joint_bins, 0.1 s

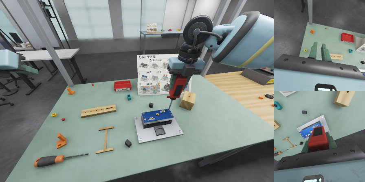R joints 132 36 -88 94 -76 101 -119, 512 -178 246, 0 0 -100, -3 -100 0, 42. L joints 122 78 -69 119 71 -84 47, 517 422 316, 71 11 -70, 15 -99 0, 16. Torso joints 422. Base. Head 0 40. Camera 191 0 490, 76 0 -65, 0 -100 0

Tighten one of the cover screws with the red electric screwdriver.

131 128 129 128 130 130 129 74 128 129 128 129 128 128 128 36 128 128 128 128 128 128
